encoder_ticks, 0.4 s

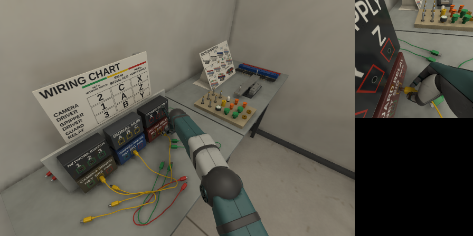R joints -63 69 37 47 86, 386 730 52, -39 56 -73, 86 -7 -51, 3, tips 11 34 124, 16 59 126, 6 45 62. Torso joints 600. Base. Head 46 41. Camera -1 234 710, 53 54 -66, 72 -70 0
1326,2834,2471,2581,3027,3,11,34,124,16,59,126,6,45,62,600,0,0,2048,2568,2517

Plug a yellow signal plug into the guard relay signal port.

1327,2856,2427,2617,3046,0,15,52,117,19,40,119,6,46,62,600,0,0,2048,2569,2517
